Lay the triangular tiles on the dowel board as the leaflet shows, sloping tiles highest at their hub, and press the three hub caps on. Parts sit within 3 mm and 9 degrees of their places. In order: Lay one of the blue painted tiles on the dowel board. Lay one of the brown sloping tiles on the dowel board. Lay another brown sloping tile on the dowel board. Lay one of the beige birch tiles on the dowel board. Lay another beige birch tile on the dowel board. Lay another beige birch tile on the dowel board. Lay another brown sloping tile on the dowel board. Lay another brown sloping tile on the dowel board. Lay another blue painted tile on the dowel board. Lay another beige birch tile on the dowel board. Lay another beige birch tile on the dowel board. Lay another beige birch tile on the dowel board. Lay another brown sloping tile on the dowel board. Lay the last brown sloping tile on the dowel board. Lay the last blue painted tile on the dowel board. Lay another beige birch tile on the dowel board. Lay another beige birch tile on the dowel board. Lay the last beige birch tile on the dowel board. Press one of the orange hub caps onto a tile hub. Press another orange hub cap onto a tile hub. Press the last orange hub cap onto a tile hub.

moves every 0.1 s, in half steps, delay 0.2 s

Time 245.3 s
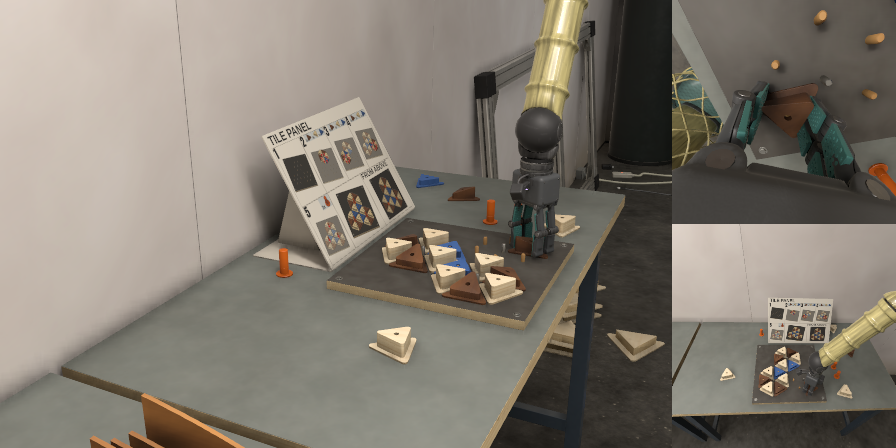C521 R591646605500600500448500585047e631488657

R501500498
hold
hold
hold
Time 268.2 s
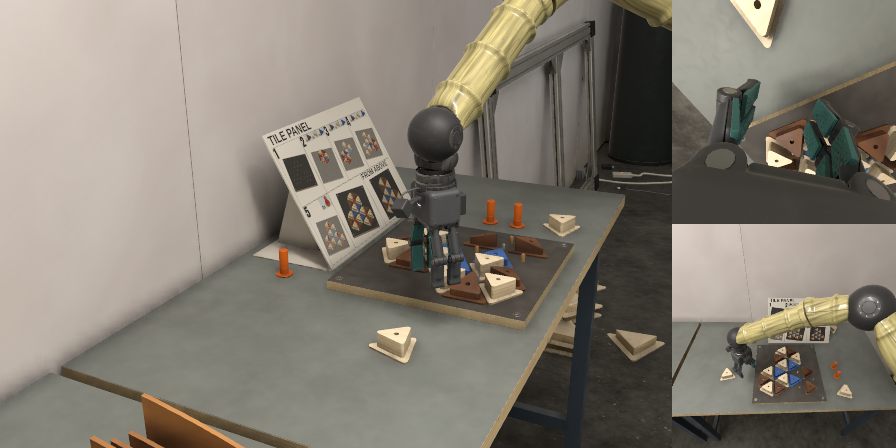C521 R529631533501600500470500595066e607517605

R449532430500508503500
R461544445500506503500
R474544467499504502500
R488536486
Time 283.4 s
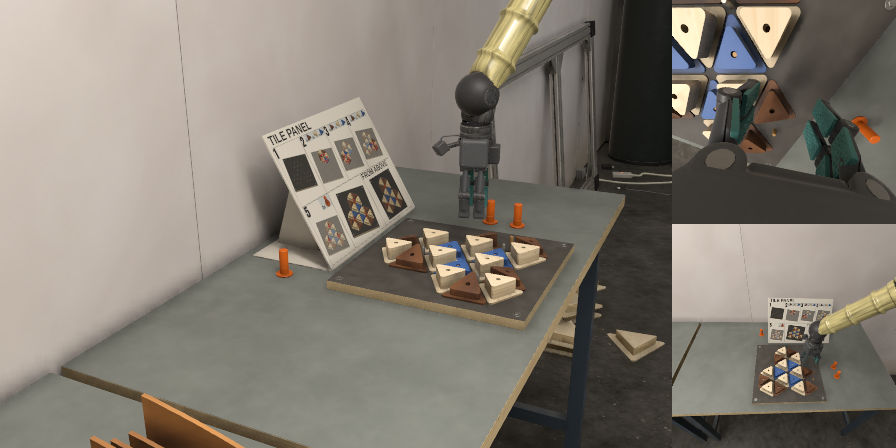C521 R564631631500600499518501598066e638486670

R493500603502468501500e533530585
R489500602500468500500e532532579
R485500600500468500500e528536574
R479500598502468501500e526540567
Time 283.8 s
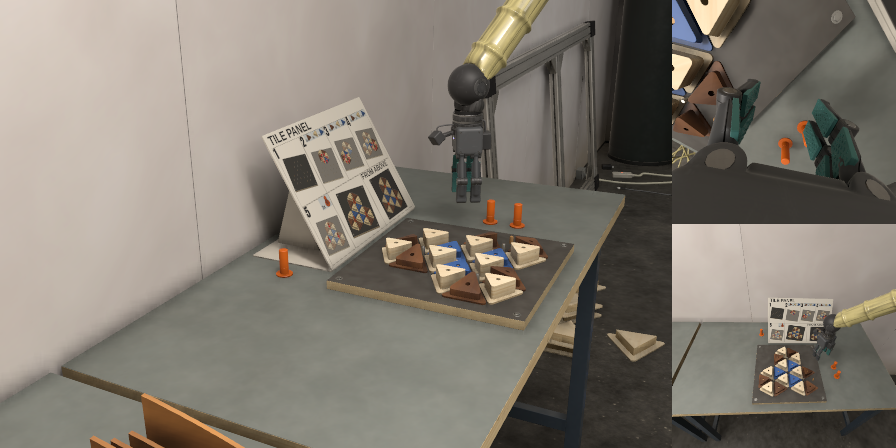C521 R563630651500600499496501600066e645493690

R475500597502468501500e522542562
R470500597502468501500e518544554
R464500595502468501500e512546548
R458500593502468501500e504548540
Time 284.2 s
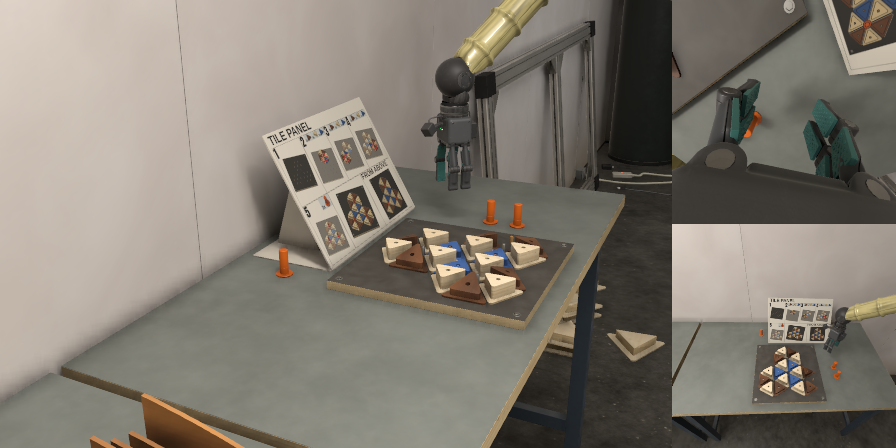C521 R558630673500600499471501596066e651503705

R453500590500468500500e498548530
R447500585500468500500e488550521
R441500583502468501500e481548513
R434500578503468502500e470548504
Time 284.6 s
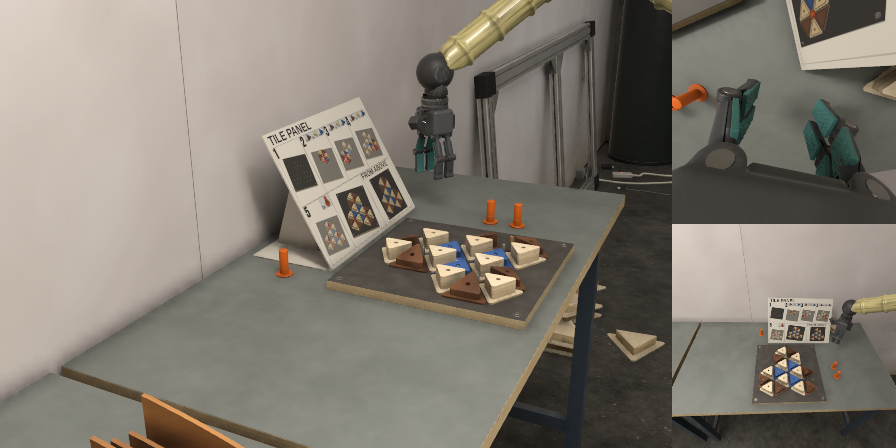C521 R549631694501600499448501585066e651514712

R431502573502468501500
R425508567502468501500
R423516560500468503500
R429530548500470503500
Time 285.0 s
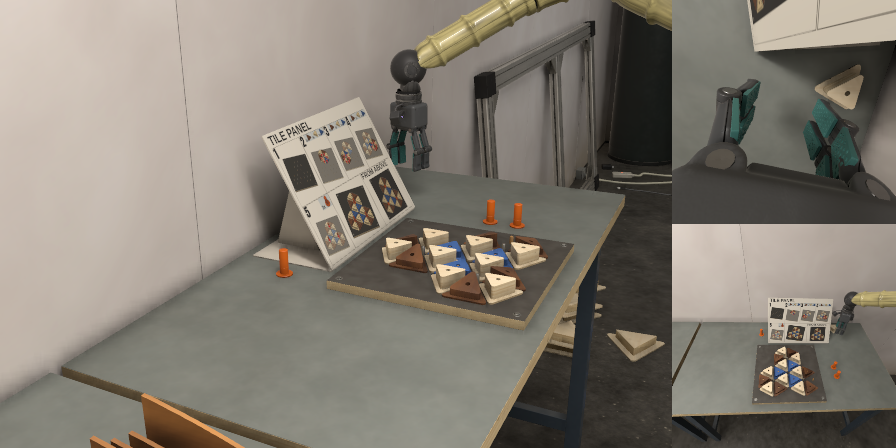C521 R534631712501600499429502570066e642526711

R443540535503474502500
R464540519503484502500
R482532504
R495516497500498503500
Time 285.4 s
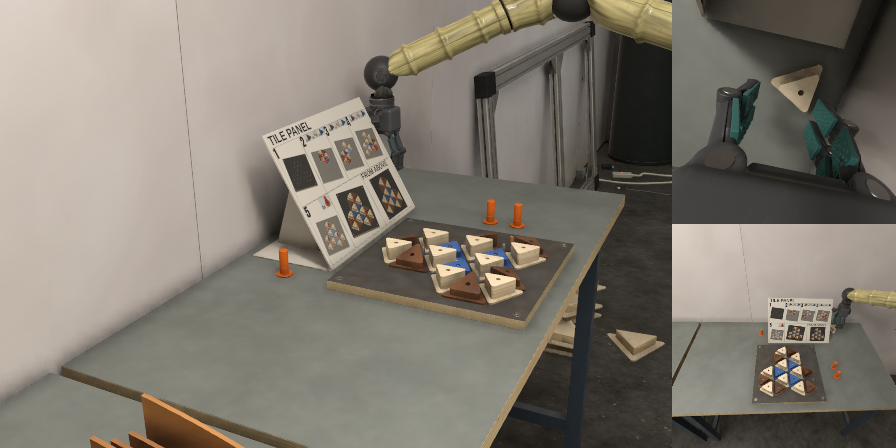C521 R521638722502600500415501553066e631539706

hold
R500498497
hold
R500502497
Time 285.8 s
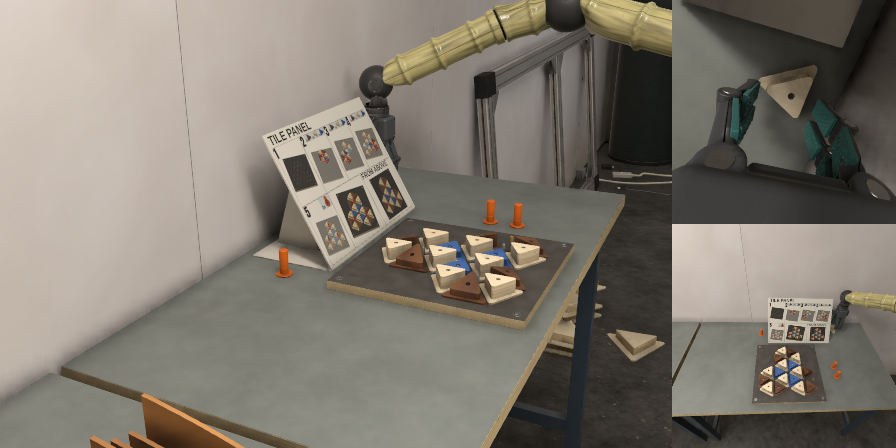C521 R520642722501600500415501552066e630541705

R501514496
R502526494
R501526496
R501518498
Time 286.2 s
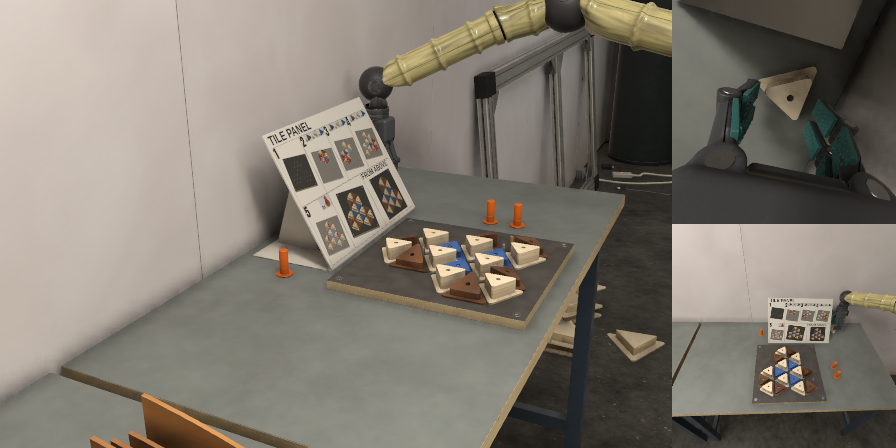C521 R519645722500600500415501552066e629542705

R501508498
hold
hold
R501498498500500500468
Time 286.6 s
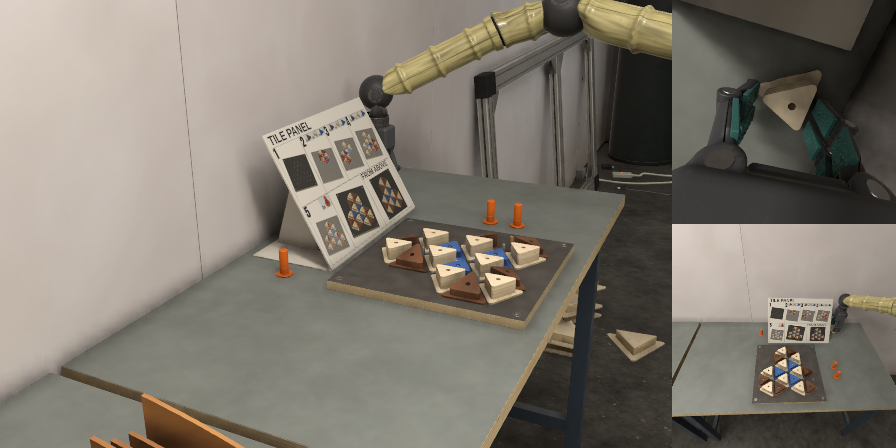C521 R519648722500600500415500552066e629544704

hold
hold
hold
hold
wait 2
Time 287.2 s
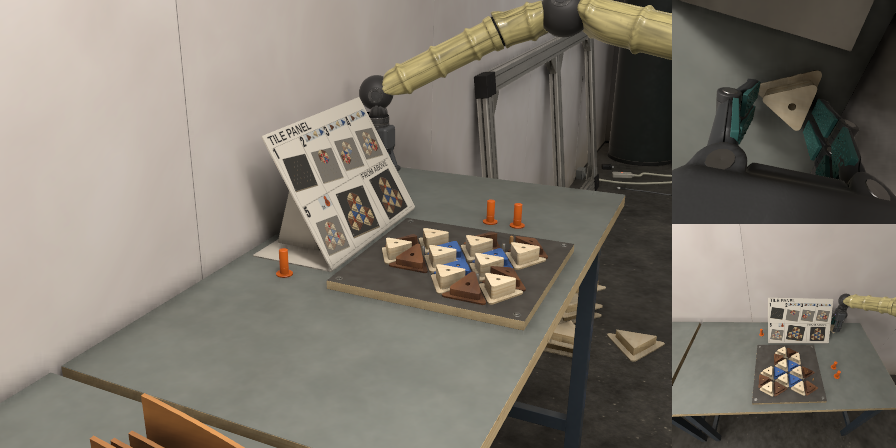C521 R519648721500600500415501552059e629544705

R500498500
hold
hold
hold
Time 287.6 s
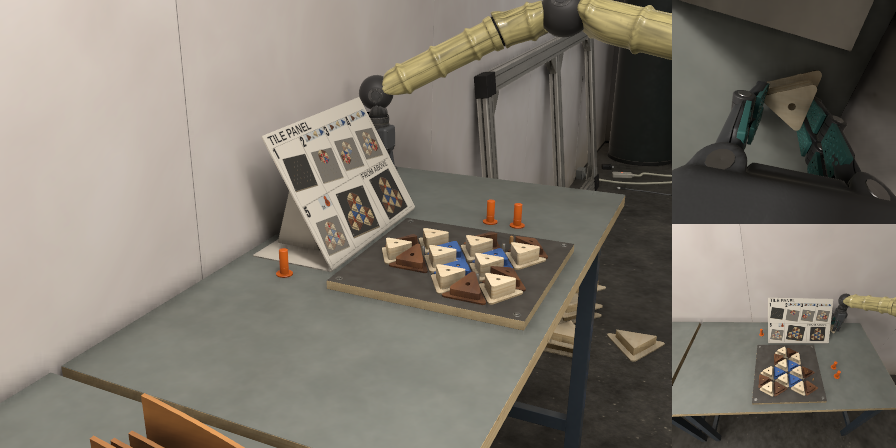C521 R519648722500600500415501552047e629544704

hold
hold
R502496497
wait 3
R502474497500498500500e510490507
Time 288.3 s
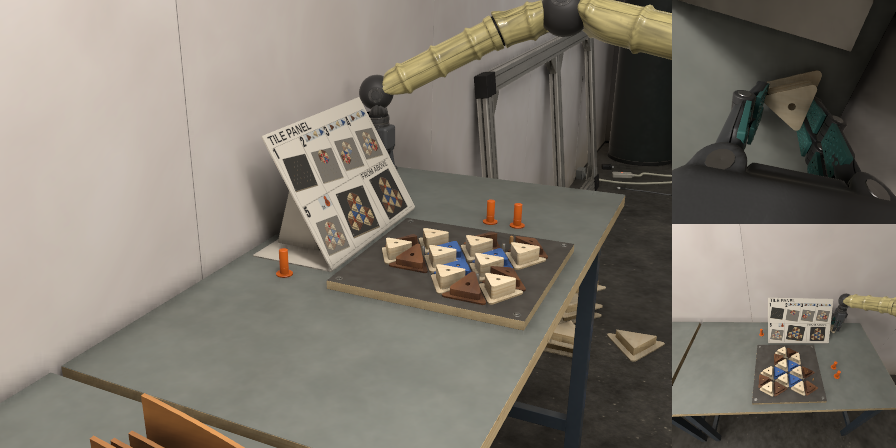C521 R519647721500600500415501552047e629543705

R506446495502494501500e515474513
R524424487500492500500
R544418480500490500500
R567430471500488500500
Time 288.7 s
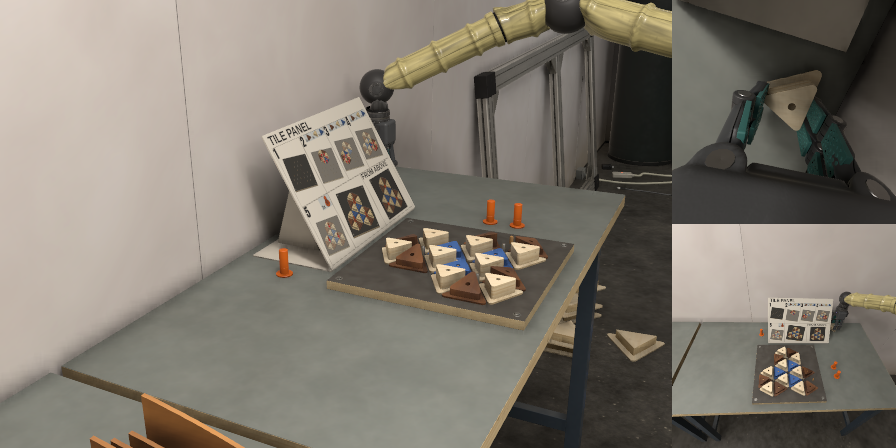C521 R522638720500600500413500549047e634537707

R582450460498488499500
R590470453500488497500e576456544
R590484446500488497500e571468541
R587494439500488497500e563476535
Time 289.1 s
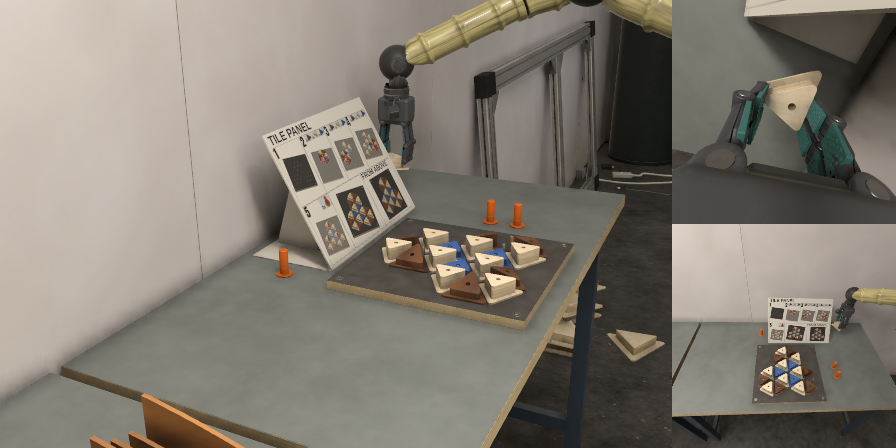C521 R536627714499600500409499542047e650524717

R584498434500488497500
R581500428500488497500
R577498422498488499500
R571498418498488499500e534484512
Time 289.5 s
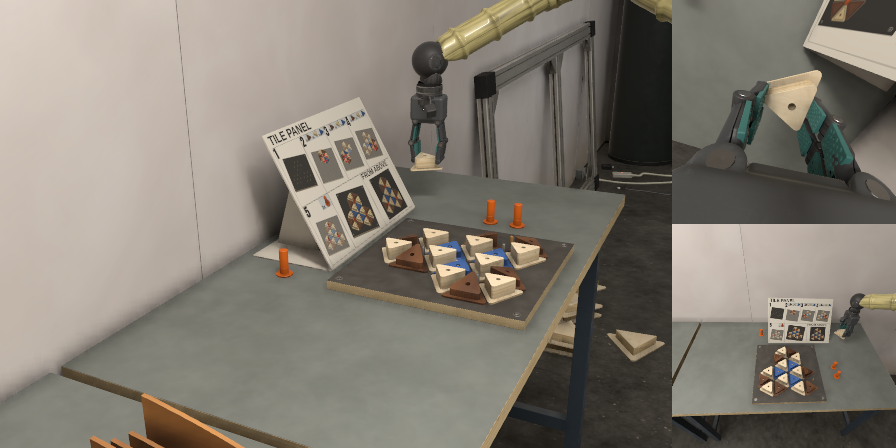C521 R554626701499600501406499533047e663518723

R566498414498488496500e521486505
R558500411500488497500e511482495
R552500407498488499500e501480488
R547500403498488499500e490478483
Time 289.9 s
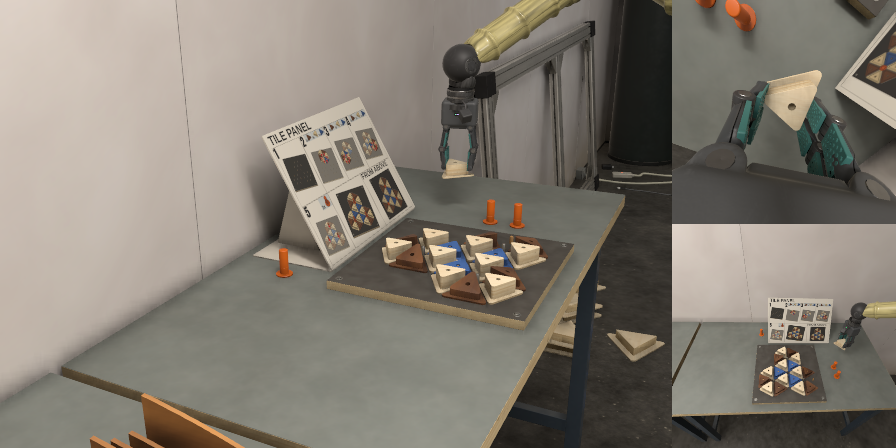C521 R569626683500600501403500525047e669514724

R541498401498488499500e480476476
R535500399498488499500e473474469
R530500399498488499500e466476461
R524500397498488499500e458476455
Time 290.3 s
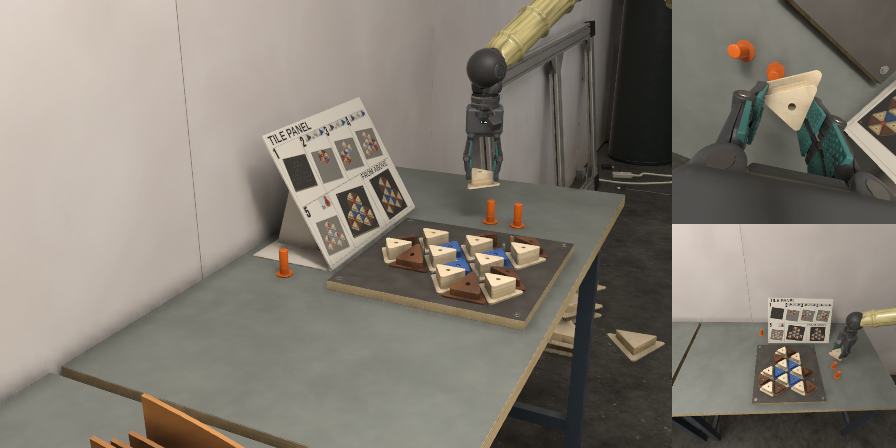C521 R579626660500600501401500514047e665508719

R521502395498488499500e452478451
R517510394498488499500e445482443
R510520399498488499500e441488438
R507532411497488500500e441496441
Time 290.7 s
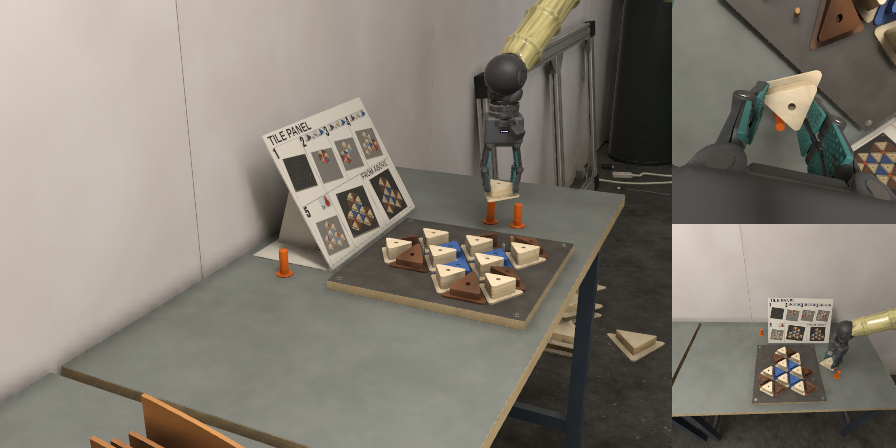C521 R584626640500600501400500507047e654502707

R503540426499490502500e443506449
R502538452e456512466
R501534478498498499500e474512481
R500520493e487510494
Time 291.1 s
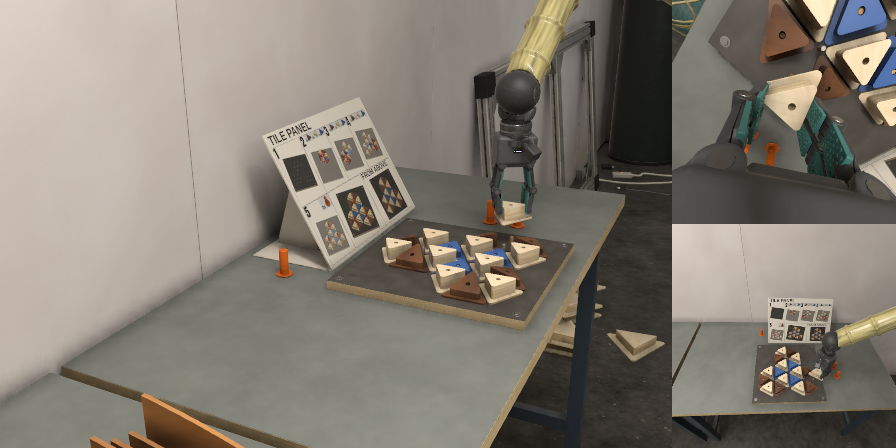C521 R585635622500600501400500498047e642502695

hold
hold
hold
R501504498
